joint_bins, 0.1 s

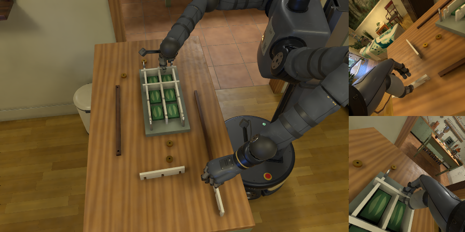R joints 96 -17 -100 55 -101 113 -38, 541 79 64, 0 0 -100, 28 -96 0, 2, tips 16 38 125, 25 55 126, 6 56 125, -10 40 62, -21 40 56. L joints 20 139 -70 118 -5 9 122, 286 585 74, 0 1 -100, -96 -27 0, 24, tips 15 -27 125, 23 -66 126, 6 -66 125, -10 -40 66, -22 -40 59. Torso joints 645. Base. Camera 365 1006 930, 9 -61 -79, -99 -14 0

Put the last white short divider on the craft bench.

129 128 129 128 128 129 128 0 128 128 128 128 128 128 128 128 128 128 128 127 128 128 128 128 128 128 128 128 128 128 63 128 128 128 128 128 128 128 128 128 128 128 128 129 128 129 128 128 128 128
